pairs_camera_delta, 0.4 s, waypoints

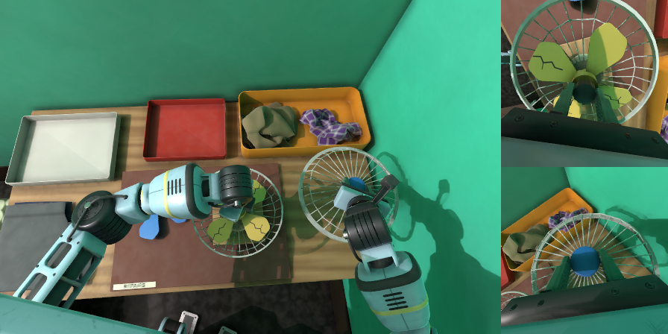R 277 50 721, 25 -33 91, 92 37 -11, 50. L -37 115 785, -3 37 93, 38 -86 35, 37. Base. Camera 1729, 3 -37 -93

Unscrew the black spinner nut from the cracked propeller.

R: position x=+0 y=+0 z=-1 rotation rx=+0.0 ry=+0.0 rz=-0.1 grip=-11 | L: position x=+0 y=-1 z=-2 rotation rx=-0.2 ry=+2.6 rz=+6.5 grip=+15
